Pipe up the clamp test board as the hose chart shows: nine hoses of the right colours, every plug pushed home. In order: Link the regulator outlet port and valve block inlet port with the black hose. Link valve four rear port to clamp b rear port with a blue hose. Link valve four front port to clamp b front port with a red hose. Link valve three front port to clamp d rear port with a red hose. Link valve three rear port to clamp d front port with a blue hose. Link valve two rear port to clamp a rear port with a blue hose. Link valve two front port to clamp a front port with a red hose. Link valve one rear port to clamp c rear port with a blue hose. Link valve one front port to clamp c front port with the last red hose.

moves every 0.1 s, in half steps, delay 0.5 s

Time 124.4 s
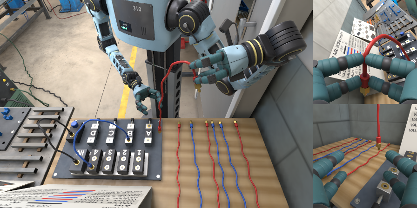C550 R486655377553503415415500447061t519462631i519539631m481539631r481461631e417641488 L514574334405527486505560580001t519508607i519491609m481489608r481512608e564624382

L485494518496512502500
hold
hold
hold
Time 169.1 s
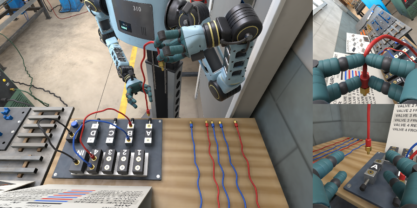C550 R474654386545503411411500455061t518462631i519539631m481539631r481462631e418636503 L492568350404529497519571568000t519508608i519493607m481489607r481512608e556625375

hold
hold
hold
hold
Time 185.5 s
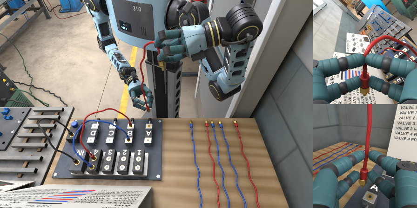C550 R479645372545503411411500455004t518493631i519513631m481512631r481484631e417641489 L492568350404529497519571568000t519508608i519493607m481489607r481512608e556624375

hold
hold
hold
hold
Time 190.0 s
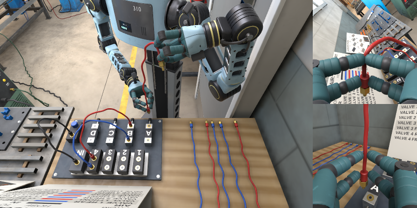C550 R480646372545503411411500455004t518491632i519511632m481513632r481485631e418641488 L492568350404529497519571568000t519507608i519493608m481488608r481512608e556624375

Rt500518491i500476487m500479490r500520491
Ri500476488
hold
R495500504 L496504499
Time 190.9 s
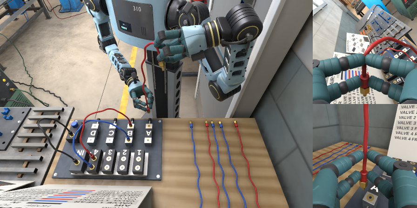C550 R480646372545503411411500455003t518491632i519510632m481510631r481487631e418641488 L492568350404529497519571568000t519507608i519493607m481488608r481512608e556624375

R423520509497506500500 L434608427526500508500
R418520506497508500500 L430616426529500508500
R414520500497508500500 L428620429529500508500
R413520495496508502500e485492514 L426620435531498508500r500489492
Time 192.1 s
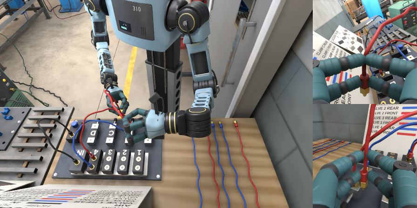C550 R449654372538501408408497462003t518491632i519510632m481510631r481487631e407637495 L467610323402515508514544589000t519507608i519493607m481488608r481511608e540636384

R437502443500512503500 L442586523527490504500
R448502446500512503500 L452572530522490503500
R459502451500510503500 L461558531518490503500
R468500458499510502500 L472542529513492502500
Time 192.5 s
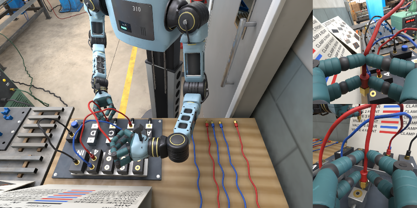C550 R432657366531499405405496469003t518491632i519510632m481510631r481487631e404637491 L451633317401508508510523597000t519507608i519493608m481488608r481511608e530638384

R480500469 L480528525509494501500
R491500481 L490516517
R496500492502502501500 L496508509503498500500
hold
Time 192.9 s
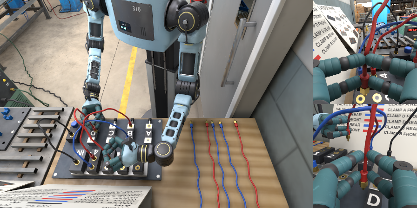C550 R420658355524499403403495476003t518491632i519510632m481510631r481487631e402638483 L441649319400504504504507600000t519507608i519493607m481488608r481511608e523639389

hold
hold
hold
hold
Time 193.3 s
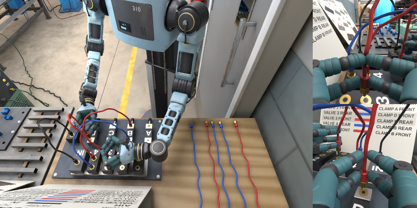C550 R415658349520499402402494480003t518491632i519510632m481510631r481487631e403639477 L437655323400502500500501600000t519507608i519493607m481488608r481511608e521641393

R503498502 L502496501
hold
L503498502
hold
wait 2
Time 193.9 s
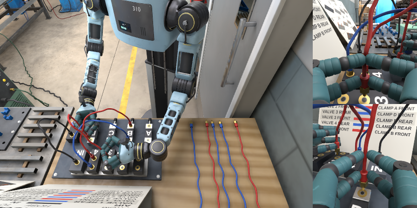C550 R415658349520500402402494480003t518491632i519510632m481510631r481487631e403639477 L437655323400503500500500600000t519507608i519493607m481488608r481511608e521641393

R500504503
R500508503498500499500
R500508503
R502508501
R502506501500500500500
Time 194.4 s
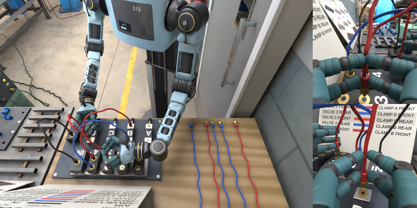C550 R415658349520500402402494480003t518491632i519510632m481510631r481487631e403639477 L437655323400503500500500600000t519507608i519493607m481488608r481511608e521641394

R500508503
R500508503
R500508503
hold
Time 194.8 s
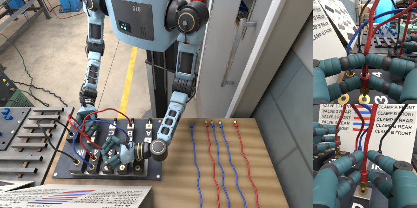C550 R415660349520499402402495480003t518491632i519510632m481510631r481487631e404639477 L437655323400503500500500600000t519507608i519493607m481488608r481511608e521641394

hold
hold
L502500501t500494496i500508494m500510494r500490494
L502502501497500500500t500495497i500506496m500508495r500492495
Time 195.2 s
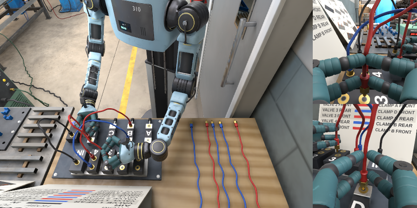C550 R415661349520499402402495480003t518491632i519510632m481510631r481487631e404640476 L437655323400503500500500600000t519507608i519493607m481488608r481511608e521641394

L502506501t500496497i500505496m500507496r500494496
L502506501t500496498i500504498m500506497r500495497
L502506501t500497498i500503498m500505497
L502506501r500496497
L502506501t500497498i500503498m500504497r500496497
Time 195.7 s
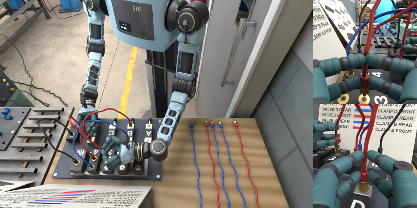C550 R415661349520499402402495480003t518491632i519510632m481510631r481487631e405640476 L437655324400503500500500600000t519508608i519493607m481488608r481511608e521641393

L500508503m500504498r500496498
L499508502i500502499
L499508502t500498499r500496498
hold
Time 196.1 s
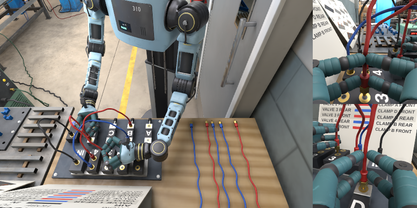C550 R415661349520499402402495480003t518491632i519510632m481510631r481487631e405640476 L437656323400502500500501600000t519508609i519493608m481488609r481512608e521641393

L502502501m500503498
hold
R500500500
hold
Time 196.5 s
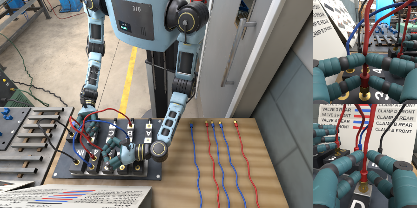C550 R415661349520499402402495480003t518491632i519510632m481510631r481487631e405640476 L437658324400502500500501600000t519508609i519492608m481488609r481512609e520641393

hold
Lr500497498
R502502501t500524486i500467479m500470482r500529483 Lt500495496i500507495m500508495r500492495
R502504501t500531480i500458468m500461472r500538474 L499504502t500490492i500513489m500515489r500485489
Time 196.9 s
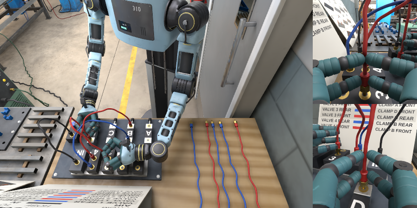C550 R415661349520499402402495480003t518491632i519510632m481510631r481487631e405640476 L437658323400503500500501600000t519508609i519492608m481488609r481512609e520641393

R500506503t500532479i500458467m500461471r500539473 L500506500t500487488i500518483m500519482r500480482
R500510503i500458467m500461470r500539472 L502510501
R500514500 L502514501m500519483
R500518500 L499518502
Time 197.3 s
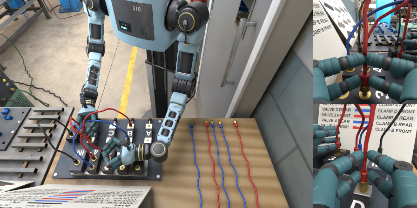C550 R415661349520499402402495480003t518491632i519510632m481510631r481487631e404640476 L437658323400503500500501600000t519508609i519492608m481488609r481512609e520641393

R500520497 L497520500r500482483
R500524500 L497524500
R498526499 L498524499
L498524499
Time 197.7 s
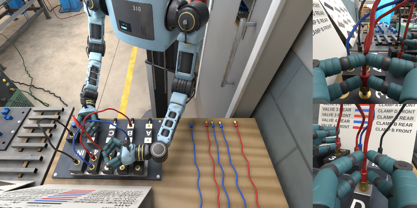C550 R415662349520499402402494480002t518492632i519510632m481509631r481487630e405640476 L437659323400503500500501600000t519507608i519494607m481489608r481510608e520640393

R498524496
hold
R498512499 L496512499
R498506499 L496506499
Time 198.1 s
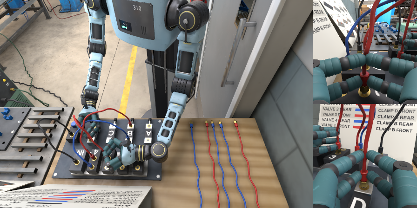C550 R416663349520498402402494480002t518492632i519510632m481509631r481488630e406640475 L437660324400502500500502600000t519507608i519494607m481489608r481510608e519640392

R498502499 L496502499
R498500499 L496500499
R498498499 L497498500
hold
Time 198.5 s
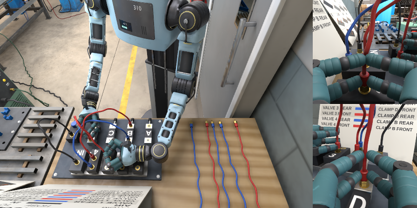C550 R416664349520497402402494480002t518492632i519510632m481509631r481488630e406640475 L438661324400503500500502600000t519507608i519494607m481489608r481510608e519640392

hold
hold
R500500500t500531479i500459468m500462471r500538473
Rt500519488i500471481m500474483r500526484 Lt500493493i500511490m500513489r500487489
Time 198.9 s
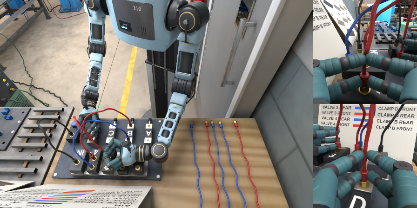C550 R416664349520499402402494480002t518492632i519510632m481509631r481488630e406640475 L438661324400503500500501600000t519507608i519494607m481489608r481510608e520640392

Rt500492498i500502497m500503498r500498498 Lt500503498i500498498m500502497r500499497
Rt500475500i500526500m500526501r500477501 Lt500511501i500488502m500493501r500508501
Rt500470500i500531500m500530501r500473501 Lt500512501i500486502m500492501r500509501
Ri500528500m500527500r500475501 Li500487503m500491502r500509502
Rt500490499i500513499m500513499r500488500 Lt500504500i500493501m500495501r500505501
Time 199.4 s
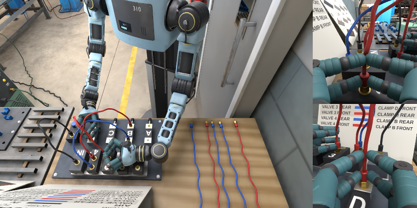C550 R416664349520499402402495480002t518492632i519510632m481509631r481488630e405640476 L438661323400503500500501600000t519507608i519494607m481489608r481510608e520640392

Rm500504500r500497500 Li500498500m500498500r500501500
Ri500499500 Lt500499500i500501500
Rt500501500i500499500m500499500 Lm500501500
hold
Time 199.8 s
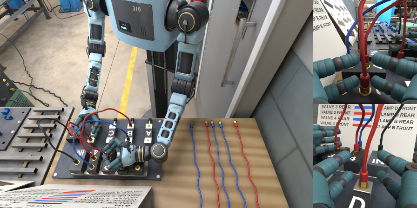C550 R415664349520499402402495480048t518467632i519531632m481531632r481468631e405640475 L437661323400503500500501600018t519518609i519484609m481483609r481517609e520640392

hold
R500498503 L503498502
R500492503 L520492502501498498500
R500484507 L540488502501496496500
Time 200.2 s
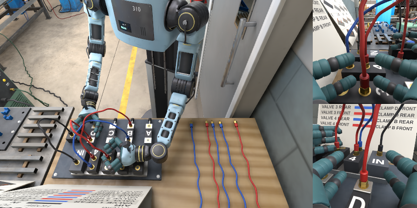C550 R415664349520499402402495480061t518461631i519539631m481539631r481461631e405640476 L437661323400503500500501600023t519519609i519480609m481480609r481520609e520640393

R499476512 L563484501501492488500
R501474520 L576486500502486480500
R501474530 L587490498504478471500e563506549
R501478537 L593496497505470462500e567502555
R503484541 L594500495507464459500e564498555
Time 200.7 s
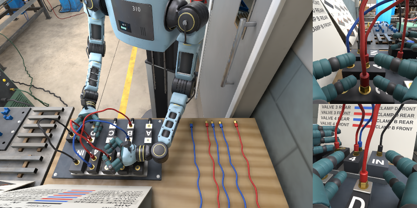C550 R415663349520499402402495480060t518462631i519538631m481538631r481462631e405640476 L439660323400503499499501600021t519519609i519481609m481481609r481520609e520641393

R506488543498498499500 L588504496511462456500e559496552
R508492545 L587508495513458458500
R512494545500498497500 L582508494513456460500
R515498545501498498500e510492541 L581510496517456463500
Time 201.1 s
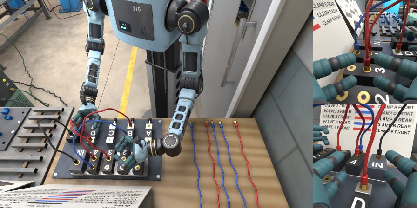C550 R415659352520499402402495480060t518462631i519538631m481538631r481462631e403639479 L452659323402517490490500599021t519519609i519481609m481481609r481520609e529642399

R519500545501496498500e514492539 L583510497518454464500
R524502546e517492539 L585512501521452466500
R531504546500496497500 L587512505523450467500
R537506545500496497500 L589512509526448470500
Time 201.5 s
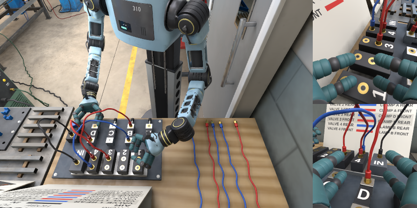C550 R416657360520499402402495480060t518462631i519538631m481538631r481462631e403638486 L468660321414542470467499594021t519519609i519481609m481481609r481520609e540641408

R544506546500494497500 L591512513528446471500
R552508544500492497500 L592512519530444472500
R560510543500492497500 L592510526530444475500
R573512539501492496500 L591508537533446477500
